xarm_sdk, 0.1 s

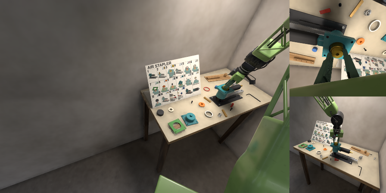R 830 -20 139, 7 25 -97, -96 27 0, 29. Base. Head 23 45. Camera 15 227 692, 65 28 -71, 40 -92 0
arm.set_servo_cartesian([830.4, -19.8, 138.8, -179.9, 14.9, -105.7])
arm.set_gripper_position(239)
base.move(0.0, 0.0, 0.0)
head.move(23.3, 44.9)

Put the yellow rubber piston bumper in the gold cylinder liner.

arm.set_servo_cartesian([830.5, -19.8, 138.9, -179.9, 14.9, -105.7])
arm.set_gripper_position(361)
